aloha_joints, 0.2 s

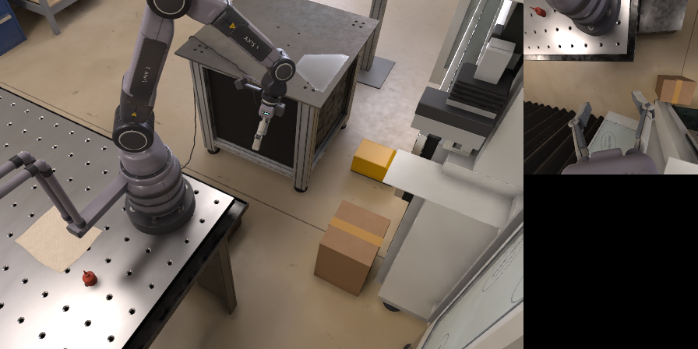R joints -38 19 120 -12 57 31, 261 156 291, -10 -30 -95, -27 93 -26, 66. Camera 631 -466 1043, -32 54 -78, 87 49 -1
[-0.655, 0.332, 2.088, -0.211, 1.002, 0.535, 0.72]

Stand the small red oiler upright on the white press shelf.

[-0.611, 0.369, 2.212, -0.306, 0.939, 0.495, 0.72]
